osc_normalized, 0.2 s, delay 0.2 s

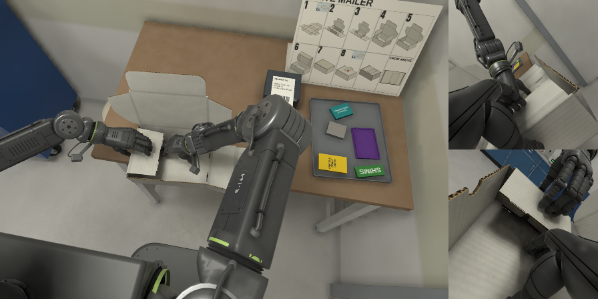R 448 -14 813, 1 3 -100, 13 99 3, 81, tips 12 -9 103, 17 86 105, 3 86 105, -11 87 102, -24 85 87. L 417 92 876, 4 -29 -96, -12 95 -29, 56, tips 13 -5 105, 18 -73 105, 3 -74 105, -11 -74 102, -23 -74 92. Base. Camera 124 -215 1652, 41 6 -91, 17 -98 1

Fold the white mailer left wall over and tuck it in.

[0.000, 0.000, 0.000, 0.000, 0.000, 0.000, -0.68, 0.000, 0.000, 0.000, 0.000, 0.000, 0.000, 0.000, 0.000, 0.000, 0.000, 0.000, 0.000, 0.000, 0.000, 0.000, -0.001, -0.005, -0.033, 0.098, 0.019, 0.001, -0.38, 0.000, 0.000, 0.000, 0.000, 0.000, 0.000, 0.000, 0.000, 0.000, 0.000, 0.000, 0.000, 0.000, 0.000, 0.000, 0.000, 0.000, 0.000]
